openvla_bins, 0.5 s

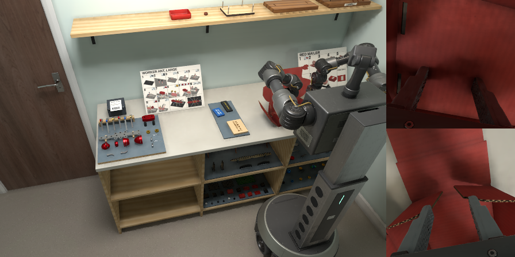R 798 -168 1919, 1 75 66, 24 64 -73, 48. L 622 -72 1925, 0 75 66, 97 -16 18, 59. Base. Camera 2037, 0 -75 -66

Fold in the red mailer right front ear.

128 132 132 128 128 128 73 128 128 128 128 128 128 138 128 128 128
